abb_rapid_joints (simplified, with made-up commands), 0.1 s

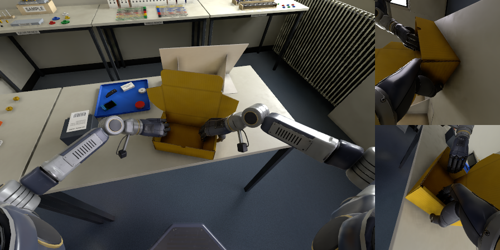R joints 50 68 -98 92 85 -48 -46, 487 -106 882, 18 -3 -98, 18 98 1, 42, tips 15 22 124, 21 80 126, 4 78 125, -12 76 122, -27 78 109. L joints 59 54 -94 88 90 -41 -100, 539 122 875, 63 -13 -76, 16 99 -3, 5, tips 17 -38 123, 21 -58 125, 4 -59 124, -13 -59 122, -27 -60 110. Torso joints 608. Base. Head 0 52. Camera 108 0 1462, 62 0 -79, 0 -100 0
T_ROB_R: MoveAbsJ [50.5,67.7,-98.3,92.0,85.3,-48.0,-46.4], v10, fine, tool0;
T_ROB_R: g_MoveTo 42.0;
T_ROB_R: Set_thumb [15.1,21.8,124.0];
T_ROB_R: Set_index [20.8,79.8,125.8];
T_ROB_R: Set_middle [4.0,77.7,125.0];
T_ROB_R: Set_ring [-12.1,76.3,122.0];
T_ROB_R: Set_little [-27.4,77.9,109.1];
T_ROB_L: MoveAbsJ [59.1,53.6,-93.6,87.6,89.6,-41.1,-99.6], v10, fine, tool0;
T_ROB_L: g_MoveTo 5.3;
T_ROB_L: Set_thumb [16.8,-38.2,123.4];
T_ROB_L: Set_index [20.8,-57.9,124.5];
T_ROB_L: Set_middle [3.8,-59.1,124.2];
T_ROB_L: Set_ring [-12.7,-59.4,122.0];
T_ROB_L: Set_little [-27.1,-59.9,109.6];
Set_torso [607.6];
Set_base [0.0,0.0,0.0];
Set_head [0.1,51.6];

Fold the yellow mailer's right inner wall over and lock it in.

T_ROB_R: MoveAbsJ [50.8,66.9,-98.9,91.5,84.9,-47.6,-47.3], v80, fine, tool0;
T_ROB_R: g_MoveTo 35.3;
T_ROB_R: Set_thumb [15.1,25.8,123.5];
T_ROB_R: Set_index [20.8,76.1,125.3];
T_ROB_R: Set_middle [4.0,73.7,125.0];
T_ROB_R: Set_ring [-12.1,72.3,122.0];
T_ROB_R: Set_little [-27.4,74.4,109.1];
T_ROB_L: MoveAbsJ [59.6,52.6,-93.6,87.3,90.4,-40.9,-101.9], v40, fine, tool0;
T_ROB_L: g_MoveTo 0.0;
T_ROB_L: Set_thumb [16.6,-52.9,118.1];
T_ROB_L: Set_index [20.5,-52.8,122.9];
T_ROB_L: Set_middle [4.0,-56.4,123.8];
T_ROB_L: Set_ring [-12.1,-56.1,120.8];
T_ROB_L: Set_little [-28.0,-57.9,108.6];
Set_base [0.1,0.1,0.0];
Set_head [0.2,51.5];
